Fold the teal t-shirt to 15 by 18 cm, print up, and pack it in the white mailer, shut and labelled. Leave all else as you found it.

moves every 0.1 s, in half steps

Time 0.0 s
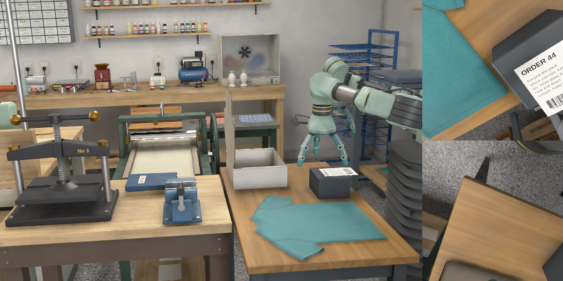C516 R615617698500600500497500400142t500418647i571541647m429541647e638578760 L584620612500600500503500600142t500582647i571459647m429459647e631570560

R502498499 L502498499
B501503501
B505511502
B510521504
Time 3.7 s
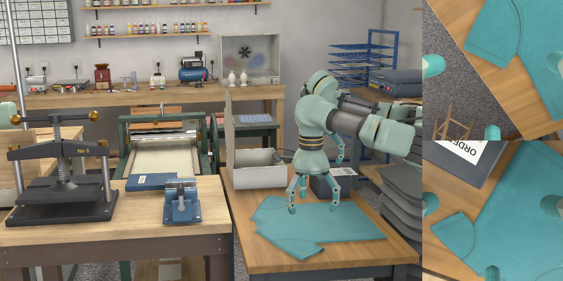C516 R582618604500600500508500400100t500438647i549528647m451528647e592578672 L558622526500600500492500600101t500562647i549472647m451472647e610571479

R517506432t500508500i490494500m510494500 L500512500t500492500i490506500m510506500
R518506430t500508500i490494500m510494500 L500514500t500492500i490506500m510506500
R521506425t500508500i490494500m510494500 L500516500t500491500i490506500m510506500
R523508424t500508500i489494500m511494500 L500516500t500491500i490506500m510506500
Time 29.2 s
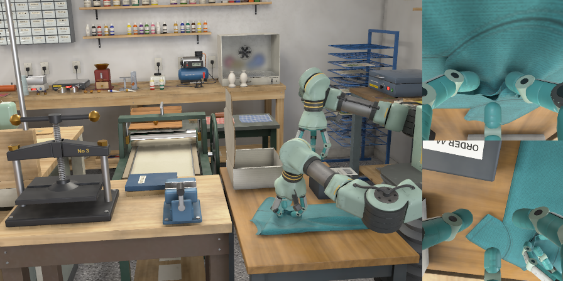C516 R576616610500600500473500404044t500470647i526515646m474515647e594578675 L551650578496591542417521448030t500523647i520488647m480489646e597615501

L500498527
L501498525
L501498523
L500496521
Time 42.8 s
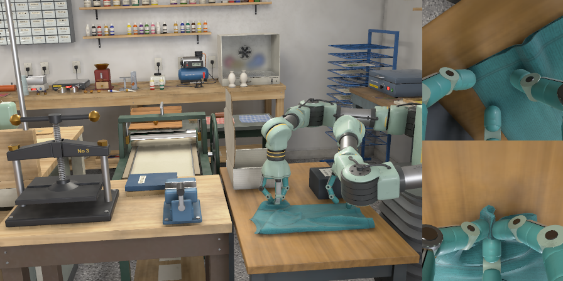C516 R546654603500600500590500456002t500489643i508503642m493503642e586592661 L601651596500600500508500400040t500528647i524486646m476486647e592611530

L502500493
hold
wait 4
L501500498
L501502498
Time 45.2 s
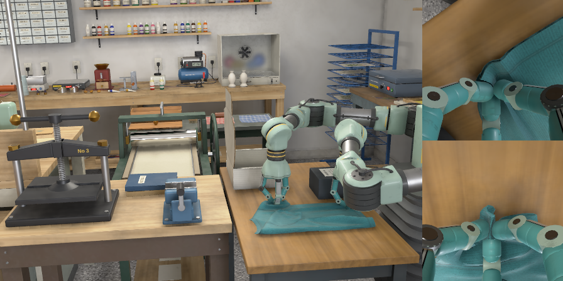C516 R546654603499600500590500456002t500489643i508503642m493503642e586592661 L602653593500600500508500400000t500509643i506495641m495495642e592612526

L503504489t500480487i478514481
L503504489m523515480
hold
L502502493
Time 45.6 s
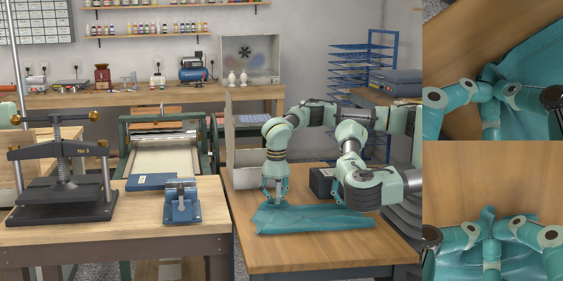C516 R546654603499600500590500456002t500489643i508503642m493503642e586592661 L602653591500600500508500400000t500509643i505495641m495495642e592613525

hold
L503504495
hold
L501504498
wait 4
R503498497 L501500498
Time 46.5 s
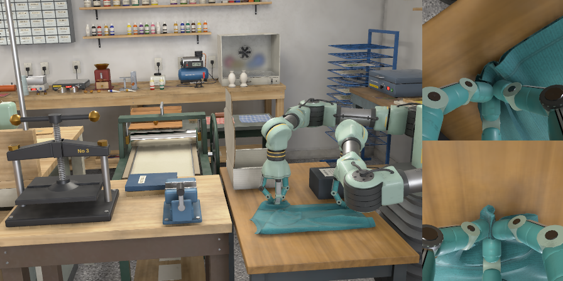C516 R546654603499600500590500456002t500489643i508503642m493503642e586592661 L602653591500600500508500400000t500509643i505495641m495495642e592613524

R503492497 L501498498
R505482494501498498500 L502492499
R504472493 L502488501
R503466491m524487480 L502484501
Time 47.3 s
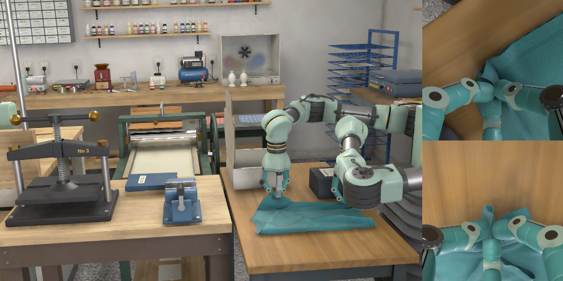C516 R546646601501600500590499457002t500489644i508503642m493503642e586587659 L602650592500600501508501400000t500509643i505496641m495496642e592611525

R503474476 L501490496511500501500
R505476474 L503490495513500500500
R504476472 L503492495515500502500
R505478469 L504492493519500501500
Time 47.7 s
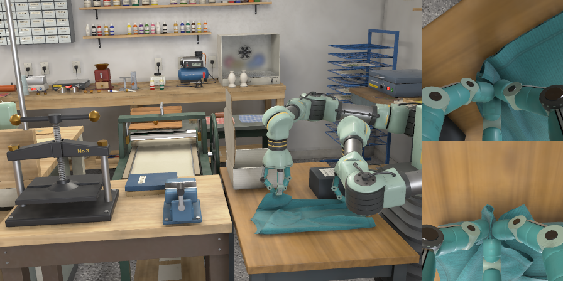C516 R547642596501600500590499457002t500489644i508503642m493503642e586585655 L602649591499600509508509401000t500509643i505497641m495496642e593613521

R505478467 L502492493520498502500
R504482465 L502494493521500500500
R504484465 L502494493520500502500
R503488468 L502496493519500501500
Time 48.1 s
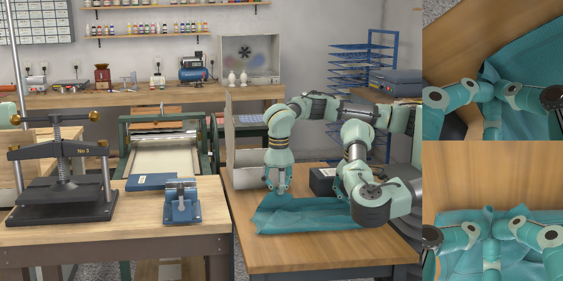C516 R547640591501600500590499457002t500489644i508503642m493503642e585583650 L602648590498598521508521403000t500509643i505497641m495497641e594618516

R505490467 L502496493517500501500
R503496470 L503498495517500501500
R503500468 L503500495517500501500
R503504468 L502502493517500501500
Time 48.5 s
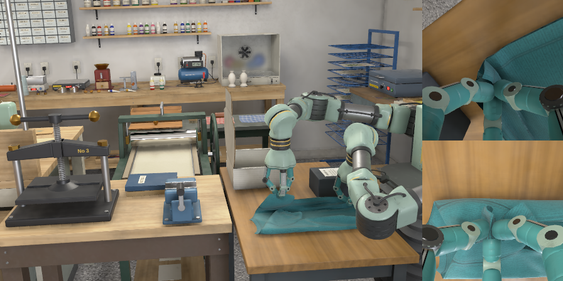C516 R547639585501600500590499457002t500489644i508503642m493503642e584583646 L602648590498595531508531405000t500509643i505497641m495497641e597624511

R505508467 L502502493517500501500
R505512469 L503502491517500501500
R503514470 L503504491517500501500t500483489m523512481
R504514472 L503504491517500501500
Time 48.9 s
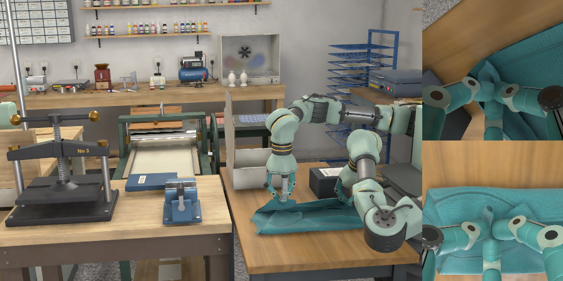C516 R548642580501600500590499457002t500489644i508503642m493503642e584584641 L602649588497591541508541409000t500507642i505499641m495498641e600630506

R503514476 L502506493517500501500i477511482
R502518480 L502506493515500502500
R503520482 L502506493513500502500t500481487i477512481m524513480
R502524485 L503504495511500501500
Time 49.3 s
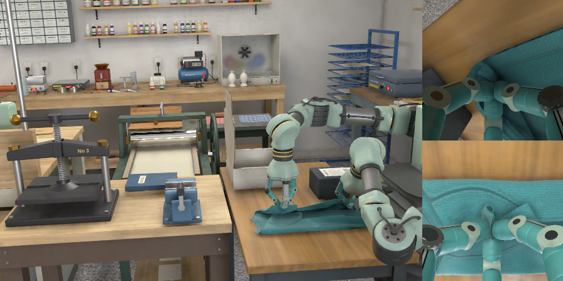C516 R548645576501600500590499457002t500489644i508503642m493503642e583586637 L602650587496587549507549413000t500507643i505498641m495498642e604637501

R502524487 L503502495511500501500
R503522489
R502516493 L504502499506500500500
R503508495
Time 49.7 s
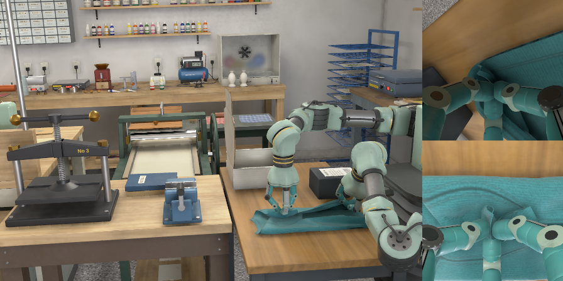C516 R548649574501600500590499457002t500489644i508503642m493503642e583589635 L602651587496585553507553415000t500507643i505498641m495498642e607640499

hold
hold
R502498501
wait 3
R503498503 L501498502
L501498504
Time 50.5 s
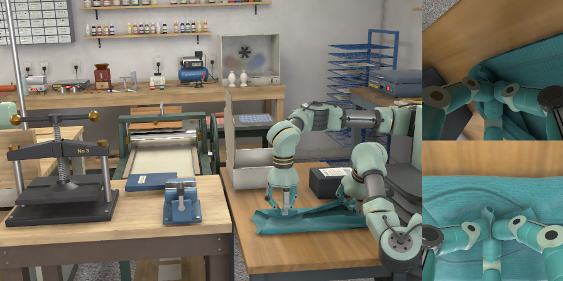C516 R548650574501600500590499457002t500489644i508503642m493503642e583589635 L602651587496585553507553416000t500507643i505498641m495498642e608641499

hold
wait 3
L502496499
R502496499t500517490i479489485m520489485 Lt500485490i481510486m519510485
Rt500504497i493498496m506498496 L503494497498500501500t500499498i496501497m505502496
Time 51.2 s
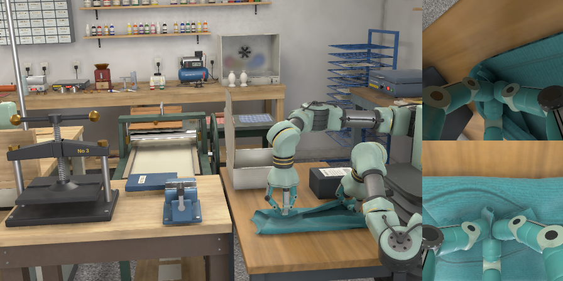C516 R548650574501600500590499457003t500489644i508503642m493503642e583589635 L602651587496585553507553416000t500507643i505498641m495498642e607641499

R501496498t500491502i508506503m491506503 L503494497496500501500t500512503i511493504m489493504
R501496498t500488503i512508505m488508505 L503492497t500515504i514490505m486491505
R503494495t500487503i514509505m486509505 L503492497496500499500
Rt500494501i507505502m493504502 L503490495494500500500t500506501
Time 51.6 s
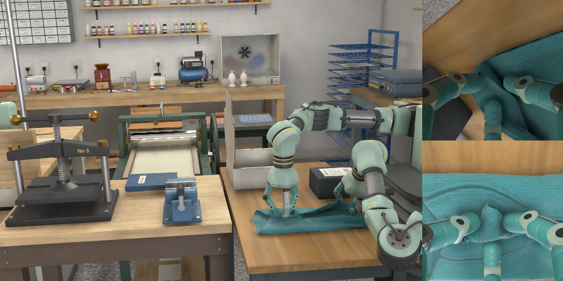C516 R548649573501600500590499457030t500476647i520511647m480511647e583589634 L602650586496586551507551414026t500521647i518489646m482490646e607639499

R503494495t500499500i502502500 L503490495492500500500
R501494498 L501488496492500500500
R501492498499500502500i499499500m502499500 L501488498492500500500m499499500
R503488497t500504499i494496498m506496498 L502484499489500499500
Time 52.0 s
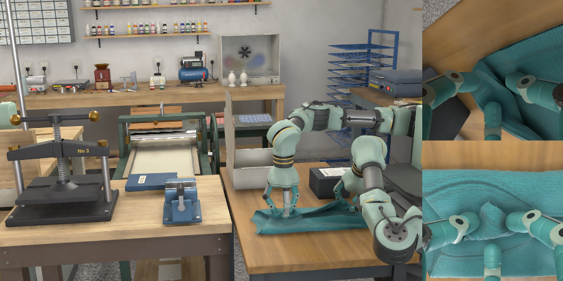C516 R548649573500600500590500457030t500477646i520511646m480511647e583589634 L602648585496588547507547412030t500523646i519488646m480489647e604635500

R504482499t500508497i490494495m511494495 L504480499485500500500
R504476499t500508497i490494495m510494495 L502476501481500499500
R506472498t500497501i505503502m495503502 L502474501477500499500
R506472498 L501476502474500497500
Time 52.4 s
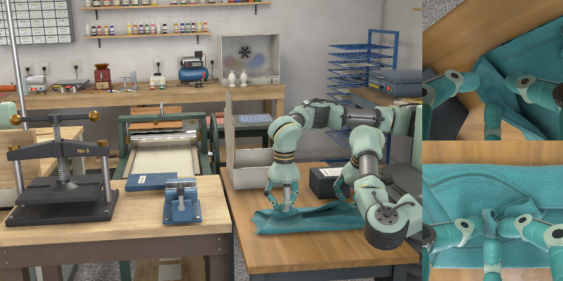C516 R548645572500600500590500457019t500481645i515508644m486508644e583587634 L602645585497593537507537407030t500523646i519488646m480489647e600627503

R504476501 L502480501474500497500
R505484503498500499500t500498501 L501486504475500499500
R504490507494500500500 L503490510475500499500
R504494513489500499500 L503492516473500500500
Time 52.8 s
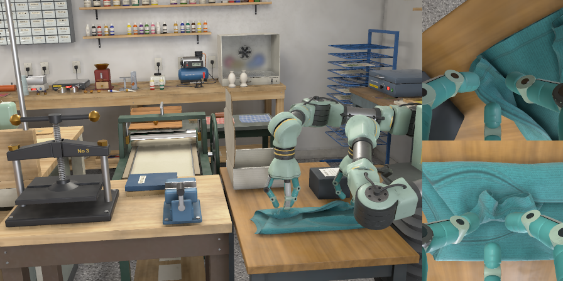C516 R548642572500600498590499457029t500477646i520511646m481511646e584585634 L602643585498598522508522403030t500523646i519488646m480488647e595617510

R504496520483500499500 L502494520470500499500
R506496525479500498500 L501496525468500499500
R507496529474500497500 L502496529468500499500
R506496534472500498500 L501496531470500499500
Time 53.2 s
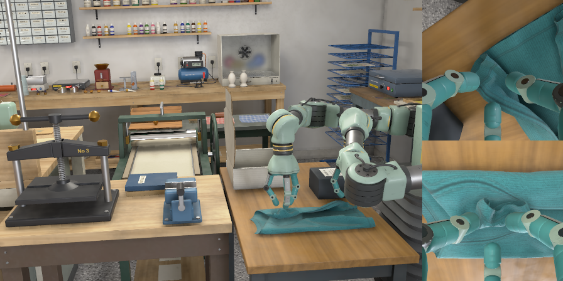C516 R549642576501599485590492458029t500477647i520511646m480511646e583589644 L602643589499600503508504400030t500523646i519488646m480488647e592607520

R506496534470500499500 L504496532472500498500
R505496532470500499500 L503496530474500497500
R505498530470500499500 L502496529475500499500
R504498526472500498500 L502496527479500500500
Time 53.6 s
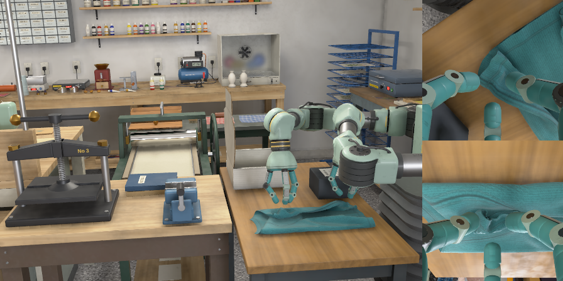C516 R549642581503595468590484460029t500477647i520511646m480511646e585595658 L602642594501599487508487401030t500523646i519488646m480488647e591599533

R505498524477500499500 L503498522481500499500
R505498515483500499500 L503498516487500500500
R505498511489500499500 L503498510491500498500e504474522
R503498503494500500500 L501496504496500499500e502480508
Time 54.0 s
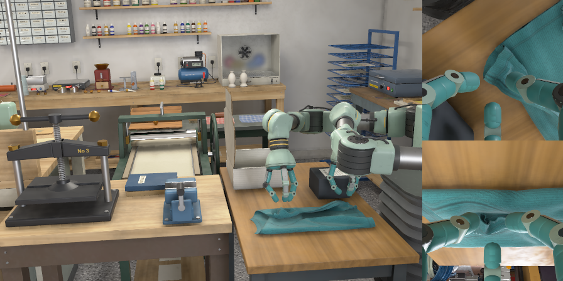C516 R550642584503591458590479462029t500477647i520511646m480511646e587600665 L602643597502598480508479402030t500523646i520488646m480488647e592594540

Le501490502
L502496499
R502496499
hold
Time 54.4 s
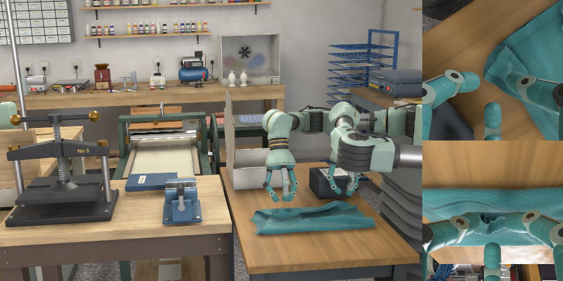C516 R550642584503590458590479462029t500477647i520511646m480511646e588601666 L602642597502598479508479403030t500523646i520488646m480488647e592593541

hold
hold
R503496497
R503496495 L503498495
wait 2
